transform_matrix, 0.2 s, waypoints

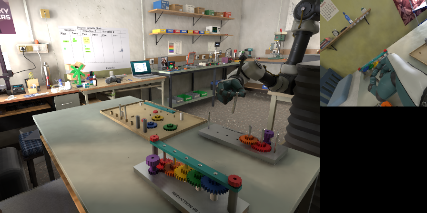R 552 -99 996, 37 89 -25, 93 -37 6, 0, tips 18 36 107, 19 54 108, 7 45 65, -10 42 57, -22 41 52. Base. Camera 1068 313 1160, -46 -84 -30, -87 49 -3
matrix: 0.036 0.928 0.370 0.552 0.259 -0.366 0.894 -0.099 0.965 0.063 -0.253 0.996; gripper: 0.000; thumb: 0.018 0.036 0.107; index: 0.019 0.054 0.108; middle: 0.007 0.045 0.065; ring: -0.010 0.042 0.057; little: -0.022 0.041 0.052
base: 0.000 0.000 0.000

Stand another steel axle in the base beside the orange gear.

matrix: 0.048 0.925 0.376 0.548 0.185 -0.379 0.907 -0.094 0.982 0.026 -0.189 0.994; gripper: 0.001; thumb: 0.018 0.040 0.105; index: 0.020 0.050 0.106; ring: -0.010 0.041 0.058; little: -0.021 0.041 0.052
base: 0.000 0.000 -0.001
